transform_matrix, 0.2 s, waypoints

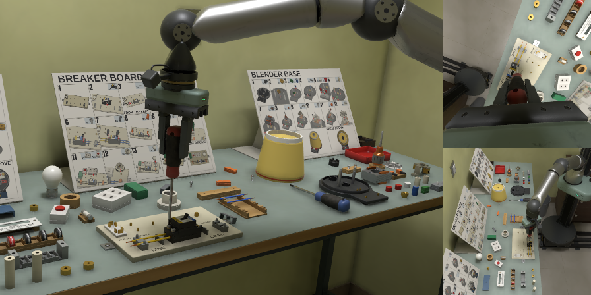R 743 82 197, 0 0 -100, 94 -35 0, 32. Camera 601 1122 500, 5 -96 -27, -99 -7 9
matrix: 0.351 0.936 0.000 0.743 0.936 -0.351 0.001 0.082 0.001 -0.001 -1.000 0.197; gripper: 0.032

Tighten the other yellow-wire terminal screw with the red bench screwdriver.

matrix: 0.574 0.819 0.000 0.742 0.819 -0.574 0.001 0.083 0.001 -0.001 -1.000 0.192; gripper: 0.000
